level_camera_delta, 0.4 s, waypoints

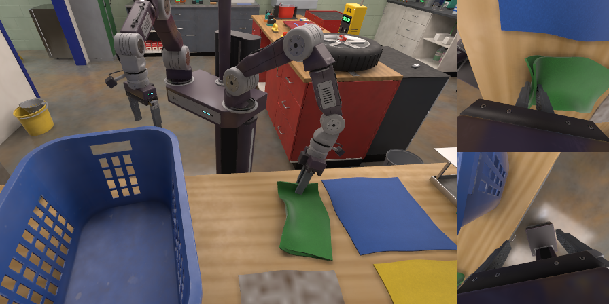R -280 462 729, 0 100 0, -76 0 65, 110. L 259 646 591, -26 95 -20, -8 -22 -97, 16. Camera 1570, 1 63 78, 100 -1 0

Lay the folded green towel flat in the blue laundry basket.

R500500500500500500500 L499500500500500500496
